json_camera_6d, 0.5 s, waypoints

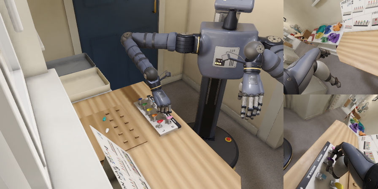R 121 98 1251, 2 81 59, 54 49 -69, 3, tips 18 33 106, 18 58 108, 7 44 65, -10 42 58, -22 41 52. L 402 47 929, 2 80 59, 18 -59 79, 96, tips 15 12 123, 21 -106 124, 4 -106 125, -13 -107 122, -28 -104 102. Base. Camera 873, -2 -80 -59
{"right": {"position": [0.121, 0.098, 1.251], "rotation": [0.840, -0.336, 0.426, 0.542, 0.487, -0.685], "gripper": 0.003, "thumb": [0.018, 0.033, 0.106], "index": [0.018, 0.058, 0.108], "middle": [0.007, 0.044, 0.065], "ring": [-0.010, 0.042, 0.058], "little": [-0.022, 0.041, 0.052]}, "left": {"position": [0.402, 0.047, 0.929], "rotation": [-0.983, -0.093, 0.158, 0.183, -0.586, 0.789], "gripper": 0.096, "thumb": [0.015, 0.012, 0.123], "index": [0.021, -0.106, 0.124], "middle": [0.004, -0.106, 0.125], "ring": [-0.013, -0.107, 0.122], "little": [-0.028, -0.104, 0.102]}, "base": [0.000, 0.000, 0.000]}

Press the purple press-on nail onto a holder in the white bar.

{"right": {"position": [0.121, 0.097, 1.250], "rotation": [0.840, -0.336, 0.426, 0.542, 0.487, -0.685], "gripper": 0.000, "thumb": [0.017, 0.036, 0.105], "index": [0.019, 0.053, 0.106], "middle": [0.007, 0.045, 0.065], "ring": [-0.010, 0.043, 0.057], "little": [-0.021, 0.041, 0.052]}, "left": {"position": [0.402, 0.047, 0.929], "rotation": [-0.983, -0.093, 0.158, 0.183, -0.586, 0.789], "gripper": 0.096, "thumb": [0.015, 0.012, 0.123], "index": [0.021, -0.106, 0.124], "middle": [0.004, -0.106, 0.125], "ring": [-0.013, -0.107, 0.122], "little": [-0.028, -0.104, 0.102]}, "base": [0.000, 0.000, 0.000]}
